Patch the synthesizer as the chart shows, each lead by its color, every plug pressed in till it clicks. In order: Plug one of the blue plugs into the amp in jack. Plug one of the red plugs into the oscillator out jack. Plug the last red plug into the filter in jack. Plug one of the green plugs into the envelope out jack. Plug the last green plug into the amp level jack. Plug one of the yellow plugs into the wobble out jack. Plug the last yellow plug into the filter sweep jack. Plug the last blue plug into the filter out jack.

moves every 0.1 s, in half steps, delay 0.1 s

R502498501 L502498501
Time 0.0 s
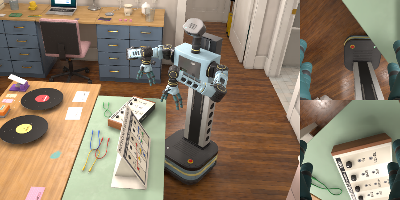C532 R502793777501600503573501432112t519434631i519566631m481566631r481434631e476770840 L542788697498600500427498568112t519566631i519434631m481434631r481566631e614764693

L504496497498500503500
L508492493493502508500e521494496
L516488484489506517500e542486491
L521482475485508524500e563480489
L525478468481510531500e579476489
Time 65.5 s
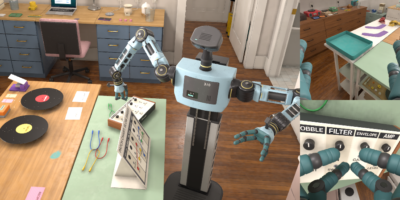C532 R467805735521597514524481595020t519481608i519518607m481508631r481492631e499692736 L611723520423514438437499578112t519566631i519434631m481434631r481566631e702722614

R516502495489488487500
hold
hold
hold
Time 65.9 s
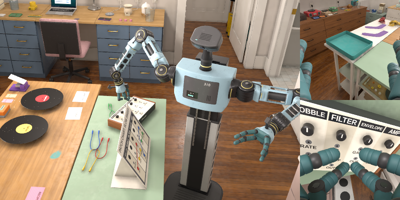C532 R470806734527596510516486598020t519481608i519518607m481508631r481492631e499693736 L611723520423514438437499578112t519566631i519434631m481434631r481566631e702722614

hold
Rm500506499r500494499
hold
Rm500506500r500494500
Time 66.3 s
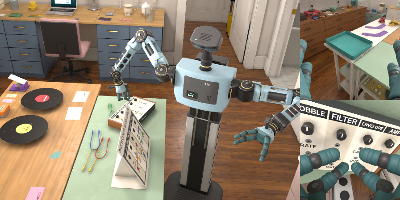C532 R470806734527596509516486598020t519481608i519518607m481512631r481488631e499693736 L611723520423514438437499578112t519566631i519434631m481434631r481566631e702722614

Rm500508500r500492500
hold
hold
hold
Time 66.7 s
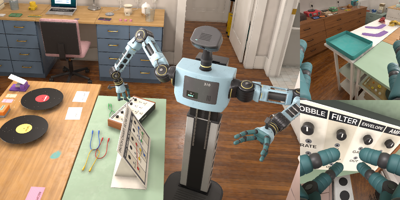C532 R470806734527596509516486598020t519481608i519518607m481519631r481481631e499693736 L611723520423514438437499578112t519566631i519434631m481434631r481566631e702722614

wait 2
R492500502503504504500
R481500505507508508500
R466500508514514517500
R455500512520518522500
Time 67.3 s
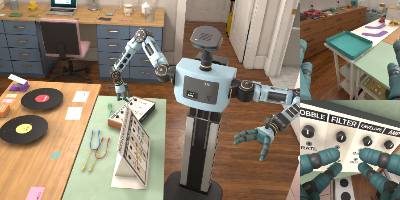C532 R468806734524596511520484597020t519481608i519518607m481520631r481480631e498692735 L611723520423514438437499578112t519566631i519434631m481434631r481566631e702722614

R448500515523520524500
R446502516524522527500
R447502517524522527500
R450502516526522528500
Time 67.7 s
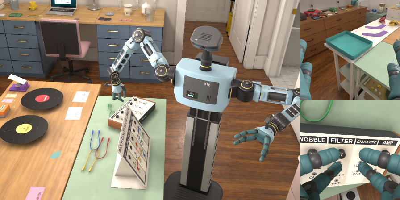C532 R458806737512597522535475590020t519481608i519518607m481520631r481480631e494691731 L611723520423514438437499578112t519566631i519434631m481434631r481566631e702722614

R452504517526522528500
R455504516526522528500
R456504517526522528500
R458504518524522527500
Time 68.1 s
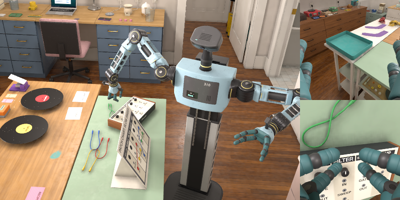C532 R452807740503594533547470583020t519481608i519518607m481520631r481480631e489689726 L611723520423514438437499578112t519566631i519434631m481434631r481566631e702722614

R461506517524522527500
R464506516526522528500
R468508517526522528500
R470508518526522528500
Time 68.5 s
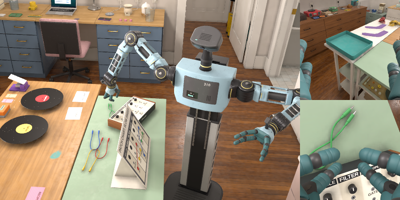C532 R446807743495589545561467572020t519481608i519518607m481520631r481480631e483690720 L611723520423514438437499578112t519566631i519434631m481434631r481566631e702722614

R472508517525522530500
R474508518525522530500
R476508519525522530500
R479508521526524528500
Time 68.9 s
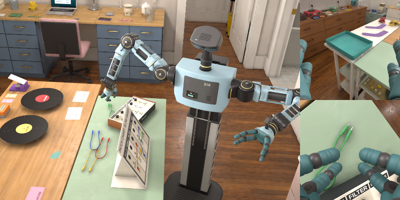C532 R441809746488581557574468560020t519481608i519518607m481520631r481480631e478693717 L611723520423514438437499578112t519566631i519434631m481434631r481566631e702722614

R481510522526524528500
R485512524526524528500
R489514524526522528500
R489516524526522528500
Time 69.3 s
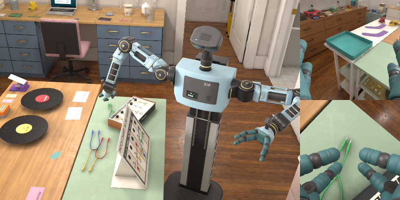C532 R438810749485571569585473546020t519481608i519518607m481520631r481480631e474699715 L611723520423514438437499578112t519566631i519434631m481434631r481566631e702722614

R491518525524522527500
R492520527524522527500
R494524527526522528500
R495526525526522528500
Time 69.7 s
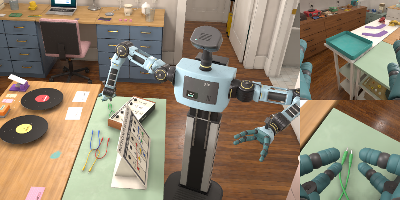C532 R436813753485559579593481532020t519481608i519518607m481520631r481480631e470707714 L611723520423514438437499578112t519566631i519434631m481434631r481566631e702722614

R497530521527522526500
R499532518527522526500
R500538512527522526500
R501542507524522527500
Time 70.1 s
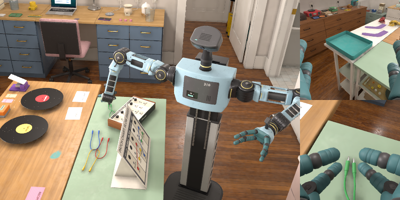C532 R436818757488544589598492517020t519481608i519518607m481520631r481480631e467718712 L610723520423514438437499578112t519566631i519434631m481434631r481566631e702722614

R502546501521518523500
R503544499517514519500
R504532497511510513500
hold
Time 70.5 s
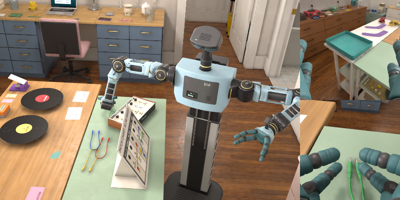C532 R436824757492535593600500508020t519481608i519518607m481520631r481480631e465730710 L610723520423514438437499578112t519566631i519434631m481434631r481566631e702722614

hold
hold
hold
R496508500
R490516497
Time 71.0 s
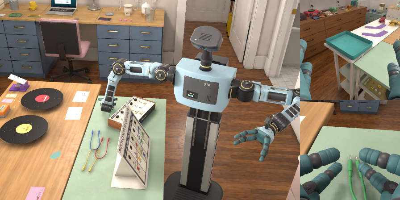C532 R436825757492534594600501508020t519481608i519518607m481520631r481480631e465732710 L611723520423514438437499578112t519566631i519434631m481434631r481566631e702722614

R489524496500498500500
R490526497
R497530498
R499528502
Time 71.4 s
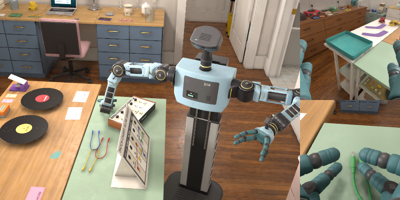C532 R434828756492534594600501508020t519481608i519518607m481520631r481480631e465736709 L610723520423514438437499578112t519566631i519434631m481434631r481566631e702722614

R502522501
hold
R502506501m500500501
hold
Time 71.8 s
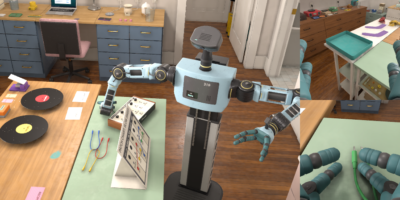C532 R434831756491534594600501509020t519481608i519518607m481520631r481480631e465739708 L610723520423514438437499578112t519566631i519434631m481434631r481566631e702722614

hold
hold
hold
hold
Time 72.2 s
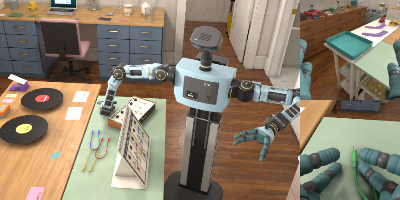C532 R434832756491534594600501509020t519481608i519518607m481520632r481480631e465739708 L610723520423514438437499578112t519566631i519434631m481434631r481566631e702722614

R507500504
R514500508
R518500512
R517498514
